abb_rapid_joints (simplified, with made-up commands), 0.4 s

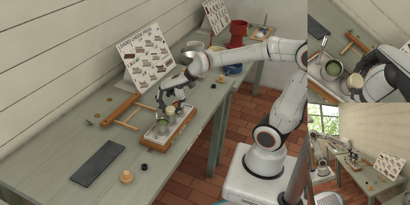R joints 14 -17 133 9 33 -36, 503 -54 950, 0 0 -100, 100 1 0, 41, tips 22 34 177, 34 96 178, 9 96 177, -14 60 80, -31 59 72. Torso joints 419. Camera 95 1032 1772, 34 -75 -56, -91 -41 0
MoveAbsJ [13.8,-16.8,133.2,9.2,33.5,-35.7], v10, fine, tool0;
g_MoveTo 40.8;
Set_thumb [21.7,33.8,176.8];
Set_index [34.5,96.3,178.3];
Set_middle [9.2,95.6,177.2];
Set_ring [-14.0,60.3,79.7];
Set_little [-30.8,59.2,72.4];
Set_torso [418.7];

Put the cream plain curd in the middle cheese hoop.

MoveAbsJ [13.8,-16.6,133.1,9.3,33.6,-35.9], v10, fine, tool0;
g_MoveTo 44.2;
Set_thumb [21.8,32.5,176.9];
Set_index [34.4,98.5,178.3];
Set_middle [9.2,96.5,177.2];
Set_ring [-14.2,60.8,79.4];
Set_little [-30.2,59.2,72.4];
